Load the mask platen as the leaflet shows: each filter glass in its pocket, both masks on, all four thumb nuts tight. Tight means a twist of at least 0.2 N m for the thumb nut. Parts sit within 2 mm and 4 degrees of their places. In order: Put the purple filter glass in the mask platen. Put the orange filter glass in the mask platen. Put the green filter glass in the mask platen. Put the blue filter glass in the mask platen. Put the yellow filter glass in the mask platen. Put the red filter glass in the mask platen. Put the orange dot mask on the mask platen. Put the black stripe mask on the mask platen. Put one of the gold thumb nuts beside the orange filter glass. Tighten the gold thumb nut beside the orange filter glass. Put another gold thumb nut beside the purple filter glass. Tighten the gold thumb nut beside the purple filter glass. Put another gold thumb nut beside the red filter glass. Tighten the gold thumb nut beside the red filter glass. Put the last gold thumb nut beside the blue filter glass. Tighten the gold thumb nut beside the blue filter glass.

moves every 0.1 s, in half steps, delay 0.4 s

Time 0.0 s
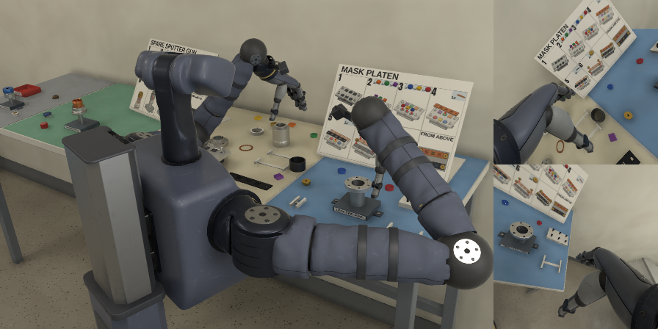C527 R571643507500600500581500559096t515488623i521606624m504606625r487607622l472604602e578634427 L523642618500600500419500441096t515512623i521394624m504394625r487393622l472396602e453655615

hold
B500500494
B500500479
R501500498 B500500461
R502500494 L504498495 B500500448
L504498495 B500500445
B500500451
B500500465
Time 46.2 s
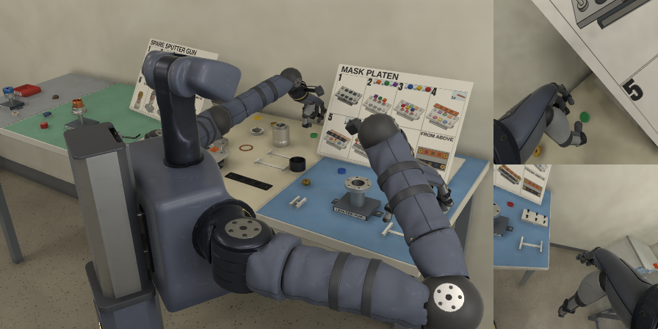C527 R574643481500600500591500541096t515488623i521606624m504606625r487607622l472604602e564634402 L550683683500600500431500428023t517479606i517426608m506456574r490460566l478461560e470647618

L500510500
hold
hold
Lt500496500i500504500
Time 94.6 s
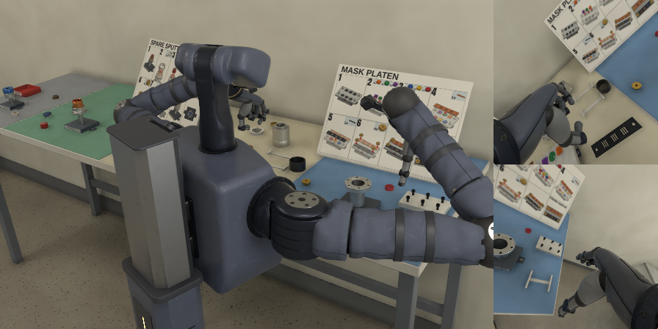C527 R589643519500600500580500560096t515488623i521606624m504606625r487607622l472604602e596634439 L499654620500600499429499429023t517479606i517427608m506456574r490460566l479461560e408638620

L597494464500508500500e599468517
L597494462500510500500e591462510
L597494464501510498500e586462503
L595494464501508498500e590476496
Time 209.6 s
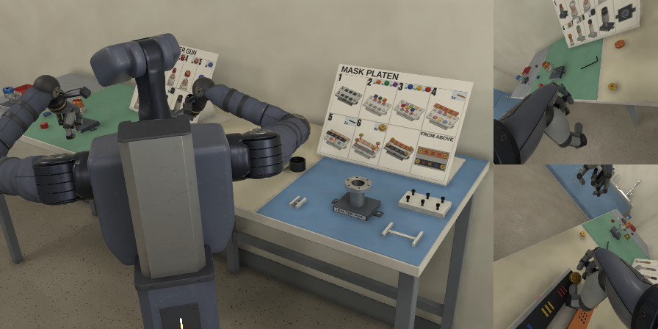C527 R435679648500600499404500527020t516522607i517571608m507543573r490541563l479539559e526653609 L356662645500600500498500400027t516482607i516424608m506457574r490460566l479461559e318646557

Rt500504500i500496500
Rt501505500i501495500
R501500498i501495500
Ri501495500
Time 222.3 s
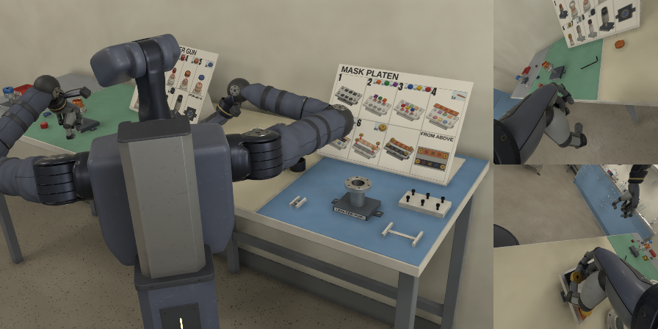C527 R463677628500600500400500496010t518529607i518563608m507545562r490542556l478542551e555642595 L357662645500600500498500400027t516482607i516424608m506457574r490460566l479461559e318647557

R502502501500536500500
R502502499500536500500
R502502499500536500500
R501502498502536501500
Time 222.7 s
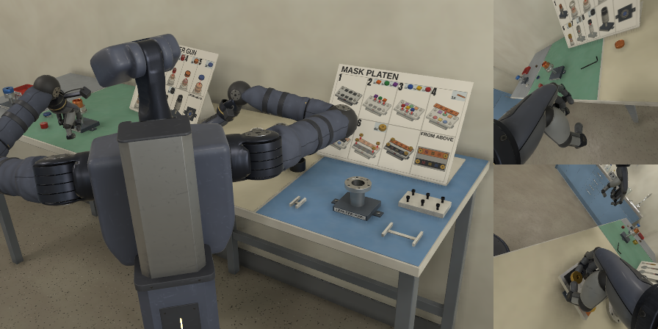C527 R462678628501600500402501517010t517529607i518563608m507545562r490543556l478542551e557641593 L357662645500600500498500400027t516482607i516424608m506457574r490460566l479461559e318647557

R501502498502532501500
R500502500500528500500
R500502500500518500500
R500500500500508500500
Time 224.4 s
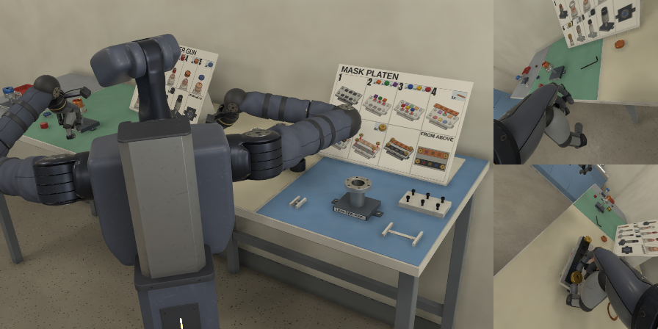C527 R463679628500600500419500559017t516524608i517568608m507545562r490543556l478542551e559641591 L357662645500600500498500400027t516482607i516424608m506457574r490460566l479461559e318647557

Rr500500502
Rr500500502l501499503
hold
Rr500499501
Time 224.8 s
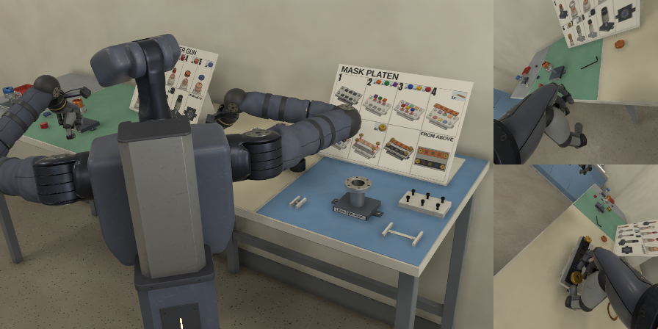C527 R463679628500600500419500559021t516522607i517572608m507544572r490541562l478540555e559641591 L357662645500600500498500400027t516482607i516424608m506457574r490460566l479461559e318647557

R499500496t500501500i500499500r500499501l500501501
R490500483
R482502476t500504500i500496500l500500501
R473502501t500505500i500495500
R467502530t501504500i501495500
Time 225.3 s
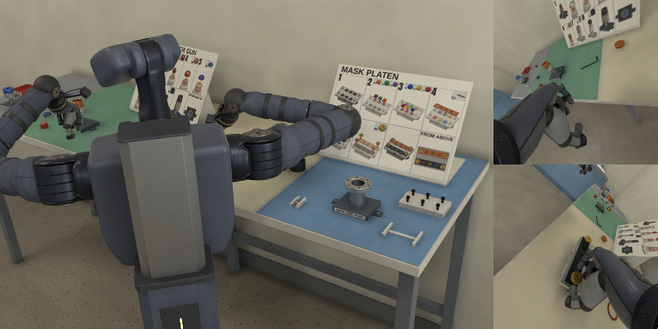C527 R463679628500600500419500559021t517522607i517572608m507543574r490541565l479539559e559641591 L357662645500600500498500400027t516482607i516424608m506457574r490460566l479461559e318647557

R466500541500498500500i501495500
R471498540500494500500t499503499i501495500
R491498539502494501500t497504499i501495500
R515500537502494501500t494501499i500495500
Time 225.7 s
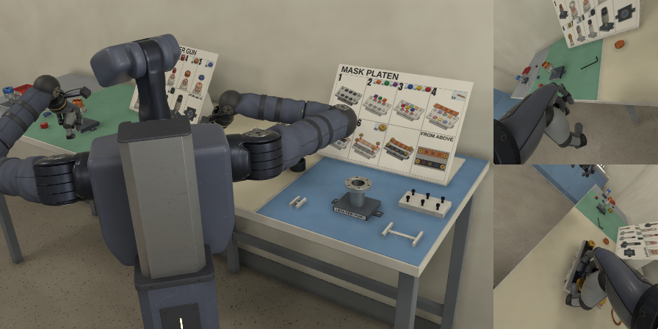C527 R458679627500600500419500559014t517526607i517567608m507543574r490540566l478539560e556641593 L357662644500600500498500400027t516482607i516424608m506457574r490460566l479461559e318647557

R535502522500494500500i500495500
R550508505500492500500i500495500
R553516488498490501500i500495500
R548516476500492500500i501495500
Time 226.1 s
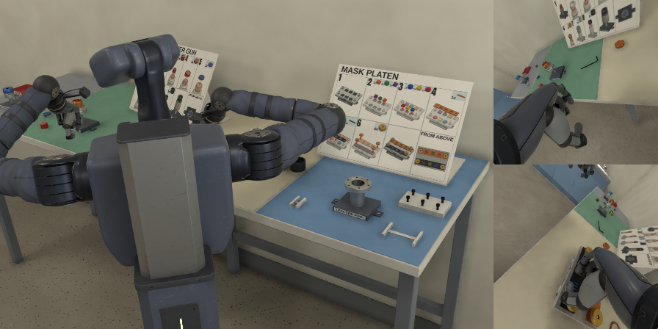C527 R453679633500600500417500556013t527525607i518561608m507543574r490540566l478539560e550642598 L356662644500600500498500400027t516482607i516424608m506457574r490460566l479461559e318647557

R545514473500492500500t499493504i501495500
R544514477498492499500t500497503i501498498l500500499
R545514471498492499500t500504500i502489493m500500497r500500498l501500498
R538508461499492502500t501511497i503484490r500500497l501500497
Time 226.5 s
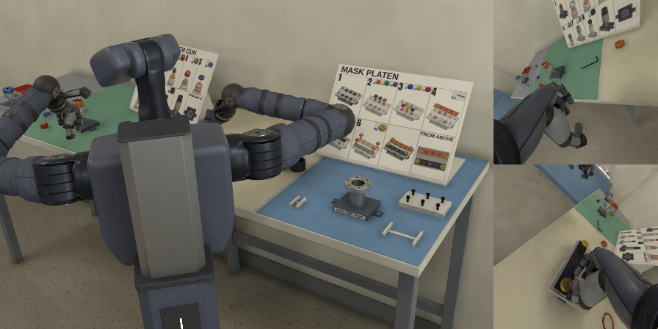C527 R461678633500600500415500553002t518532602i519555608m507543574r490540566l478539560e555641594 L357662645500600500498500400027t516482607i516424608m506457574r490460566l479461559e318647557

R514500456499492502500t501510497i503487493m500500497r500500497
R488500459498492499500t501508498i502491496m500500497r500500497l501501497
R469502485501492498500t501508498i501494498m500500497r500500497e486494519
R459504507501492498500t501509497i501494497m500500497r500500497l501500498e472498536
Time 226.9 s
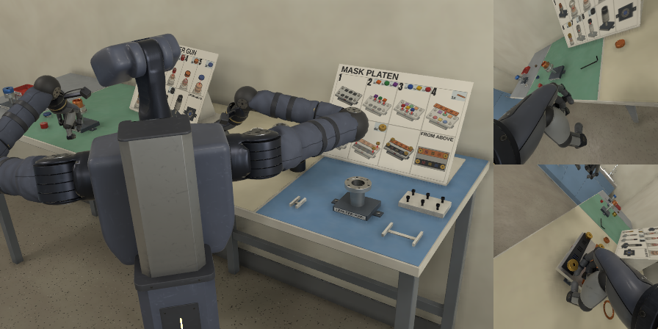C527 R470680629500600500413500549003t518531605i519554607m507543572r490540565l479539559e563641586 L357663645500600500498500400027t516482607i516424608m506457574r490460566l479461559e318647557

R457506521498494499500t501511496m500500497r500500497l500500498
R457506530498496499500t501512495i501495495m500500497l500500498
R457506528499494498500m500500497r500501497l500500498
R459500522500494500500i502490493l500501498
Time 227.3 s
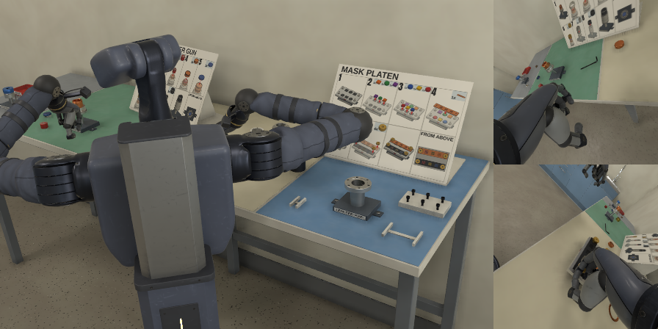C527 R468679622500600501410500544000t518535605i520545605m507543568r490540561l479540555e565640584 L357662644500600500498500400027t516482607i516424608m506457574r490460566l479461559e318647557

R460498526502496501500i501493495m500501498
R464500532500494500500r500501499l500501499
R484504537500494500500m500501499r500502499l500501499
R505506535500494500500
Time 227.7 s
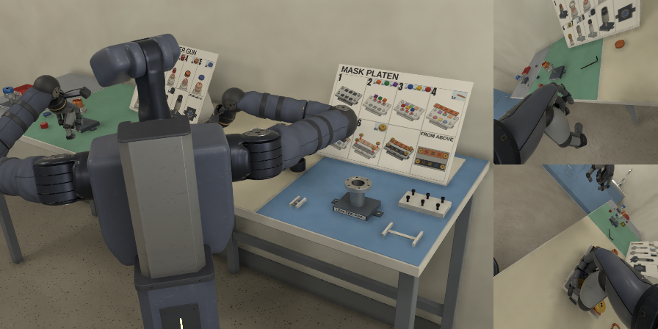C527 R458680626500600500408501539000t520536605i520547606m507543565r490540558l479540553e557642593 L357662644500600500498500400027t516482607i516424608m506457574r490460566l479461559e318647557

R528508518500494500500
R546508500499494502500t499510494r499501500
R553508488499494502500
R553510481500494500500
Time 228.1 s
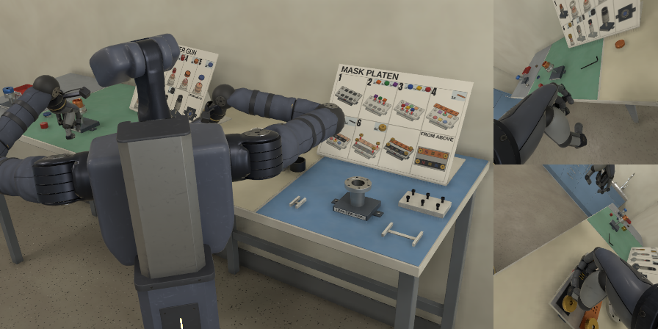C527 R452679631500600500407500536000t520537605i520547606m507545563r490542556l478541551e550642599 L356662644500600500498500400027t516482607i516424608m506457574r490460566l479461559e318647557

R549512478498494499500t502508495
R549512474498492499500 L502498499
R548510468498492499500
R541510464498492499500
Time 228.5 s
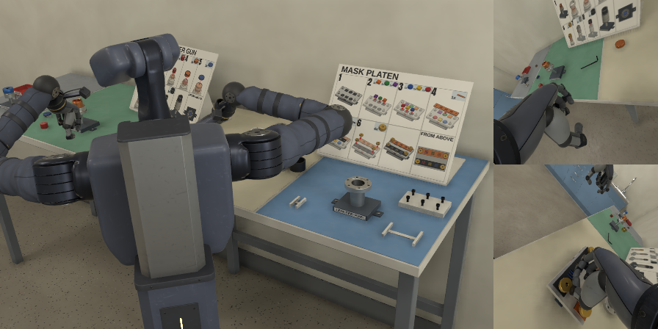C527 R460678633500600501405500531000t517540605i520549606m507545563r490543556l478541551e554642595 L356662645500600500498500400027t516482607i516424608m506457574r490460566l479461559e318647557

R519510460498490499500 L497496495
R497508464501492498500e506494491 L496500499
R474506481501492498500e491498512
R459504497501492498500e475500531
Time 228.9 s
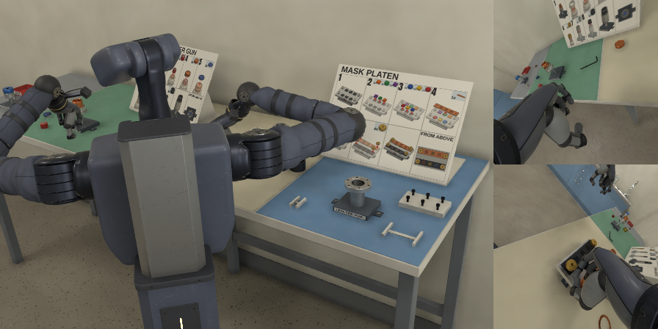C527 R470678630499600500404499528000t516539605i520549606m507545563r490543556l478541551e561642588 L357662645500600500498500400027t516482607i516424608m506457574r490460566l479461559e318647557

R452504508500494500500
R449504519500496500500
R450504517499494498500 L497504503
R455502515500494500500i502491493 L499500502
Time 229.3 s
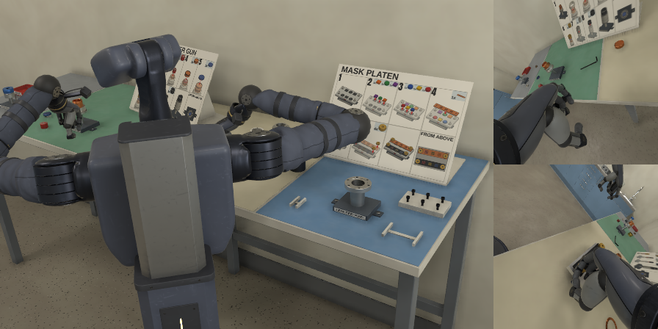C527 R469679624500600500402500522000t517537605i520546606m507545563r490543556l478541551e564641585 L357662644500600500498500400027t516482607i516424608m506457574r490460566l479461559e318647557

R456502517500496500500i501494495
R460502524500496500500
R477506531500494500500
R498508531500492500500
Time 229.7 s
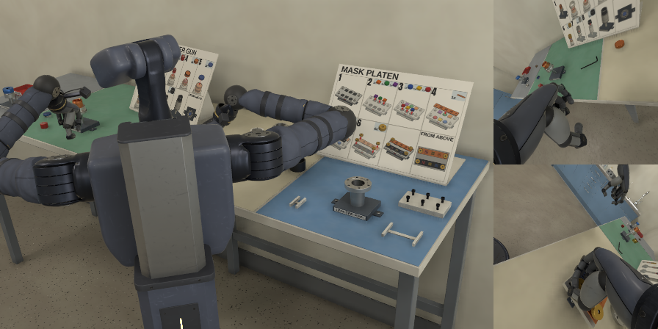C527 R460680625500600500402500517000t520536605i520546606m507545563r490543556l478541551e556642593 L357662644500600500498500400027t516482607i516424608m506457574r490460566l479461559e318647557

R523508521500492500500
R543508510499494502500 L502500501
R551508502499494502500 L504500501
R553508494500494500500
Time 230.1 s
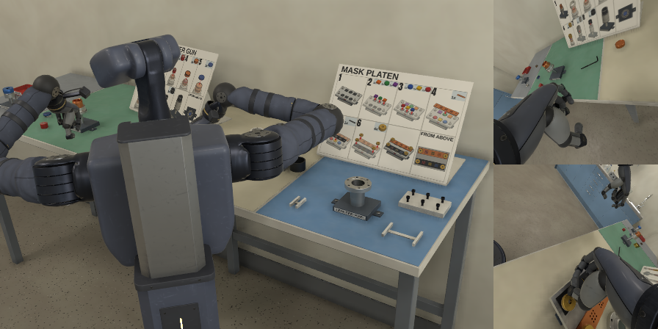C527 R451679630501600500401501513000t520537605i520547606m507545563r490543556l478541551e549643600 L356662644500600500498500400027t516482607i516424608m506457574r490460566l479461559e318647557

R555510490498494499500
R553512488498494499500
R557512482498492499500
R556514478498492499500i502489495 L505496497
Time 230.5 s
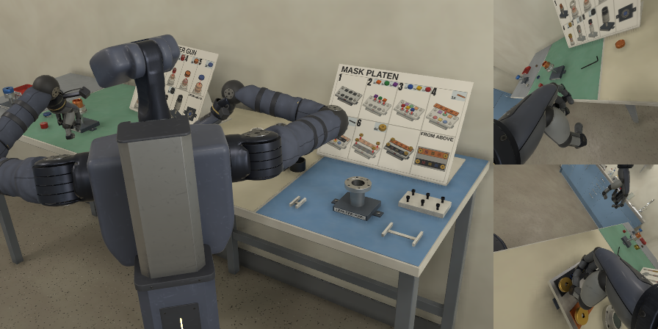C527 R459678632500600501400500508000t517540605i520550606m507545563r490543556l478541551e552643597 L356662645500600500498500400027t516482607i516424608m506457574r490460566l479461559e318647557

R536514473499494498500
R512514470499494498500e515494483
R481508478500492500500 L498502501
R460504487501492498500
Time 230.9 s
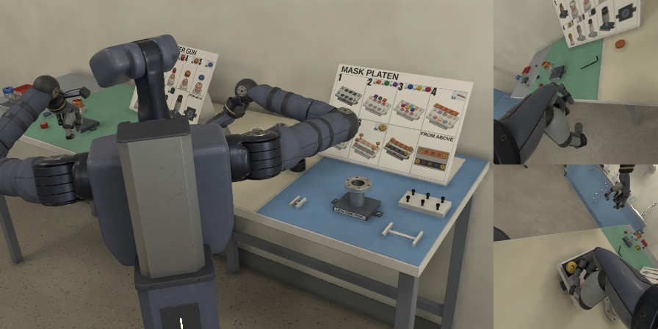C527 R469678631499600500400499504000t518540605i520550606m507545563r490543556l478541551e558643592 L356662644500600500498500400027t516482607i516424608m506457574r490460566l479461559e318647557

R448504492501492498500 L495500496
R442506499500494500500
R453510504499496498500t501513494 L491506504
hold
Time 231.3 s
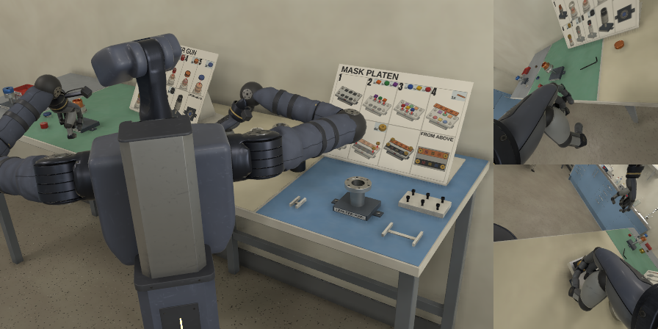C527 R471679626499600500400499500000t518536605i520546606m507545563r490543556l478541551e561643588 L357662645500600500498500400027t516482607i516424608m506457574r490460566l479461559e319647558

hold
R504498507 L506498502
R498500508
R480500505500498500500
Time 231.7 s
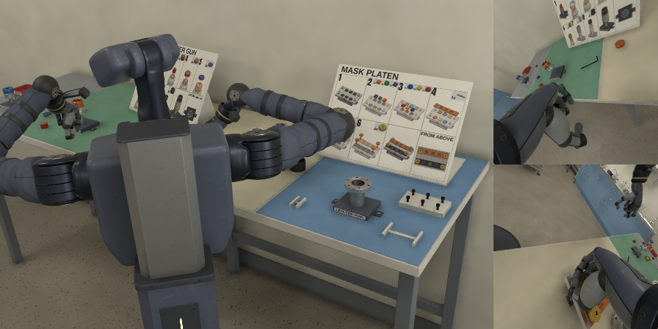C527 R461680624500600500400500495000t519537605i520547606m507545563r490543556l478541551e556644593 L356662644500600500498500400027t516482607i516424608m506457574r490460566l479461559e318647557

R464500503 L501502502
R450500507500498500500 L499502502
R450500515
R467504528
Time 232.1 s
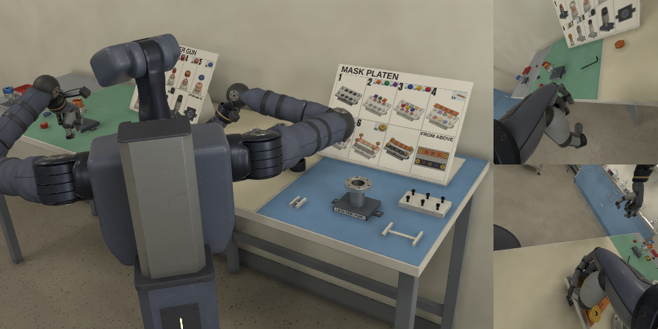C527 R461680624501600500400501495000t519538606i520547606m507545563r490543556l478541551e555644594 L356662644500600500498500400027t516482607i516424608m506457574r490460566l479461559e318647557

R491508533e487498511
R521508529
R542506520
R553508510499500502500 L504498501
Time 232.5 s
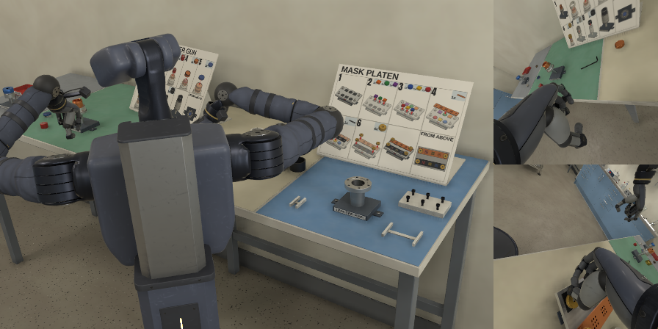C527 R452679626501600500400501494000t521538605i520547606m507545563r490543556l478541551e548644599 L356662644500600500498500400027t516482607i516424608m506457574r490460566l479461559e318647557

R555510505
R557514503
R567514504 L506498502
R582514502t499502496 L514496504
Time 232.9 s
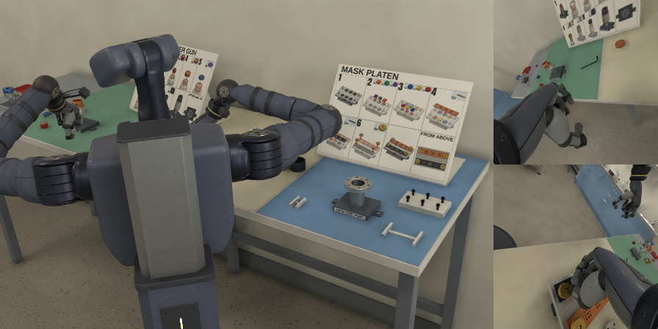C527 R456679631500600500400501493000t520540605i520549606m507545563r490543556l478541551e548644600 L356662644500600500498500400027t516482607i516424608m506457574r490460566l479461559e318647557

R596514499
R521502499499500502500 L523490500 B500500500
R518502501
hold
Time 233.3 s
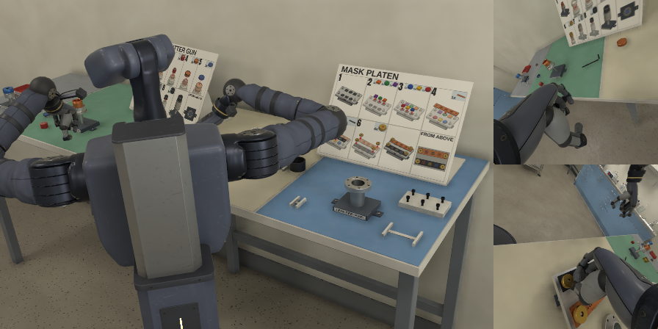C527 R459678631500600500400500493000t519549604i519558606m507545563r490543556l478541551e553644596 L354663644501600500499500400027t516482607i516424608m506457574r490460566l479461559e318647557

hold
R488508499500498500500 L482508497
R469506498 L460514493
R476494498t499508496i501494496m500500501l500500501
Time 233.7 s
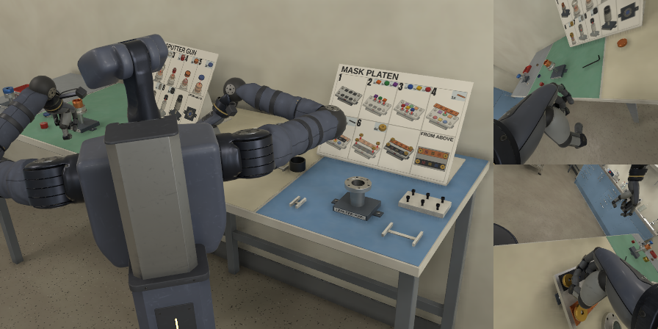C527 R460678630501600500400501493000t519541606i519550606m507545563r490543556l478541551e554645595 L354662644501600500499500400027t516482607i516424608m506457574r490460566l479461559e319646559

R500476500t499501499i500503500m500498503r500500503
R505472495500500500500t498496500i498510501m499499506r501496506l501498505
R486492482501498496500t498487502i498520502m499498508r501496507l501498507 L508498502
R474506481500498494500t498483501i497520501m500500507r500498506 L498502501
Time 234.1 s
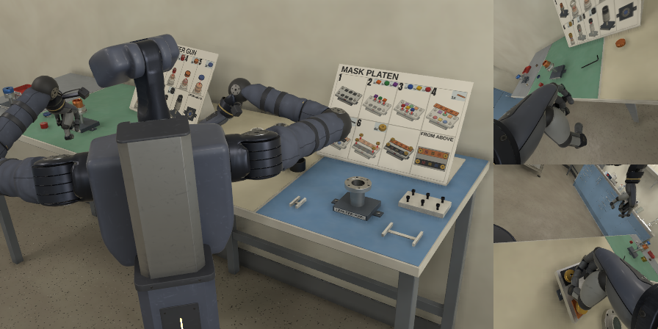C527 R461678631499600500400499493000t520538605i520548606m507545563r490543556l478541551e554645595 L354663644500600500499500400027t516482607i516424608m506457574r490460566l479461559e318647557

Rt499488502m500500502l500500504
Rt499493501m500501503
R504500499t500498500r500501501
hold
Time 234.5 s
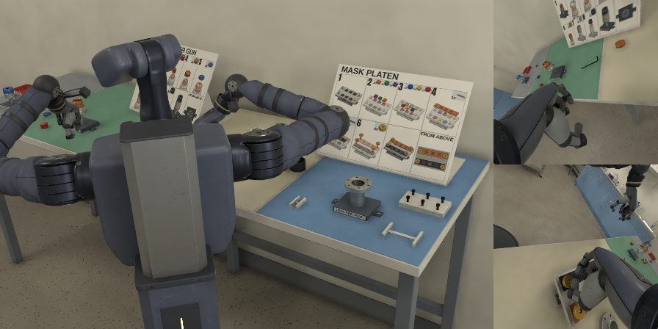C527 R460675628500600500400500492007t518531606i518564608m506542570r491539563l479539557e552643597 L356662644500600500499500400027t516482607i516424608m506457574r490460566l479461559e318647557

Rt500500499r500500501
hold
R504504501
R508508500
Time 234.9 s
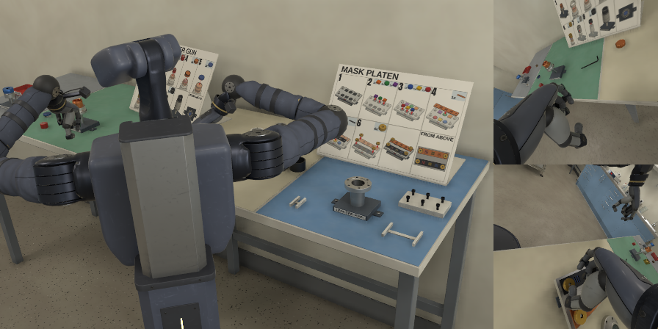C527 R459675628501600500400501492021t517521607i517572607m506543574r490540565l478539559e551643598 L356662644500600500499500400027t516482607i516424608m506457574r490460566l479461559e318647557

R511510499502502501500e511498491
R511510499e513498489
R511510499e511502491
R511512499e508504492
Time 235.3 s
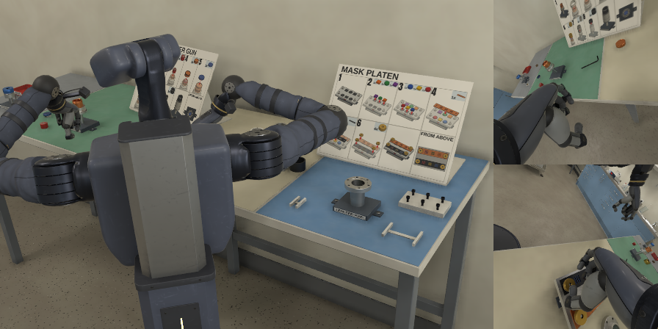C527 R459676628501600500400501492021t517521606i517572607m506543574r490540566l478539560e551643598 L356662644500600500499500400027t516482607i516424608m506457574r490460566l479461559e318647557

R508508500e508500494
R504504501
hold
hold
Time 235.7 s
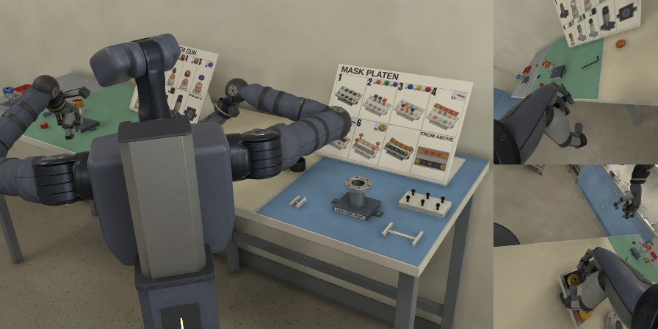C527 R462678628501600501400501493021t517521606i517572607m506543574r490540566l478539560e553643596 L356662644500600500499500400027t516482607i516424608m506457574r490460566l479461559e318647557

hold
R500500500499500502500t500505500i500495500
hold
Ri500495500
R500500500500504500500i500495500
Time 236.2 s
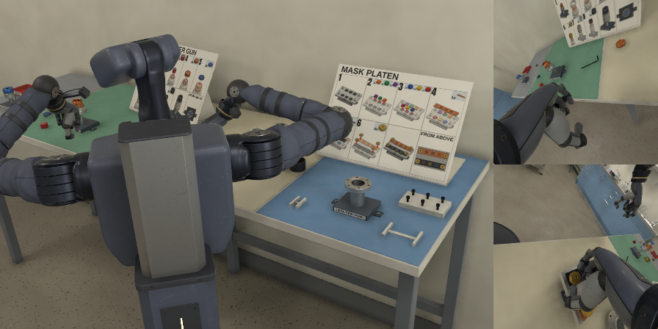C527 R462679628501600501400501493021t517521606i517572607m506543574r490540566l478539560e554643595 L356662644500600500499500400027t516482607i516424608m506457574r490460566l479461559e318647557

R500500500500516500500t500501500i500495500
R501500498500530500500t501502500i501495500
R502500499500536500500t501503500i501495500
R502500499500536500500t500502499i500497499
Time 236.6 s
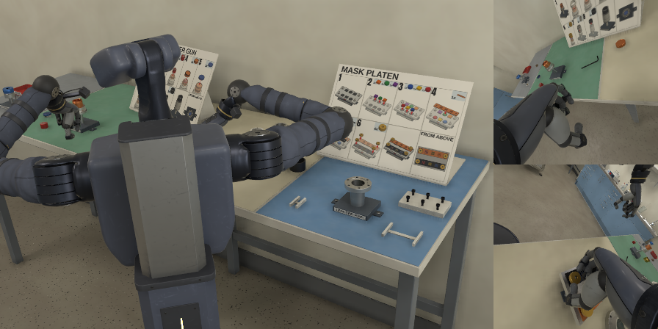C527 R462679628500600501400500493015t517526606i517568608m506543574r490540566l478539560e554644595 L356662644500600500499500400027t516482607i516424608m506457574r490460566l479461559e318647557

R502500501500536500500t501508497i502491495m500500497r500501498l501500498
R502500501500536500500t502515493i503485491r500500497
R502500501502536501500t502518492i503482489m500500497r500500497l501500497
R502500501500536500500t503518491i503480488m500500497r500500497
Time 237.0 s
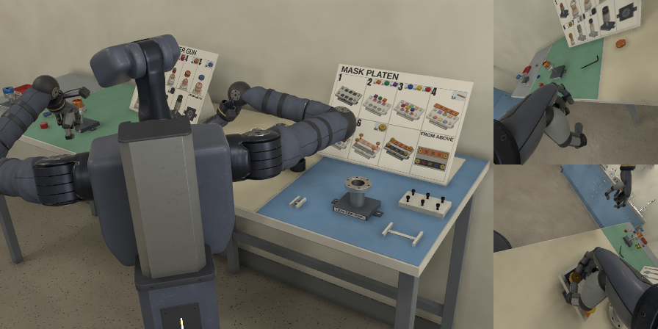C527 R462679628500600500401500512011t517528606i518564608m506543574r490540566l478539560e557643593 L356662644500600500499500400027t516482607i516424608m506457574r490460566l479461559e318647557

R502500501500536500500t504519491m500500497r500500497l500500498
R502502501500538500500m500500497r500500497l500500498
R503502503500538500500m500500497r500500497l500500498
R503502503500538500500e496492505
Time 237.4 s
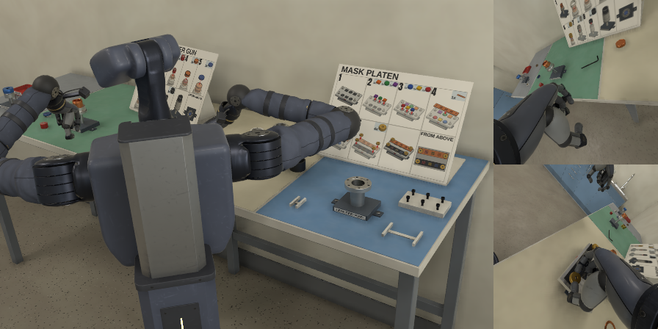C527 R463678628500600501408500538009t516529606i520563608m506543571r490540564l479539557e559642591 L356662644500600500499500400027t516482607i516424608m506457574r490460566l479461559e318647557

R505502504500538500500m500500497r500501497l500501498
R505502504500536500500
R505502504500524500500
Rt510519490m500501498r500501499l500501498
